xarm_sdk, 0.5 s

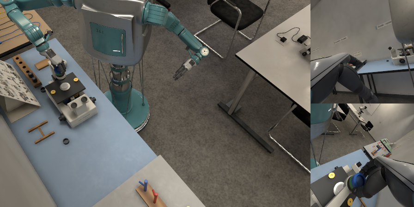R 349 -202 323, 2 -4 -100, 38 92 -3, 41, tips 16 16 124, 22 73 126, 4 72 125. L 45 399 150, 46 -58 -67, -83 -1 -55, 96, tips 15 12 123, 21 -106 124, 4 -106 125. Base. Camera 1142 481 1471, -54 -10 -84, -26 96 6
right.set_servo_cartesian([348.7, -201.7, 322.7, -178.4, 1.8, 157.7])
right.set_gripper_position(366)
right.move_thumb(15.7, 15.9, 124.4)
right.move_index(21.5, 72.8, 125.7)
right.move_middle(4.0, 71.6, 125.4)
left.set_servo_cartesian([45.2, 399.4, 150.2, -140.6, -29.2, -111.0])
left.set_gripper_position(850)
left.move_thumb(15.2, 12.0, 123.1)
left.move_index(21.2, -105.7, 124.2)
left.move_middle(4.1, -106.2, 125.3)
base.move(0.0, 0.0, 0.0)

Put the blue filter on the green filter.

right.set_servo_cartesian([348.8, -201.6, 322.7, -178.4, 1.8, 157.7])
right.set_gripper_position(502)
right.move_thumb(15.2, 6.1, 124.4)
right.move_index(21.6, 84.0, 125.8)
right.move_middle(4.2, 83.7, 125.5)
base.move(0.0, 0.1, 0.0)
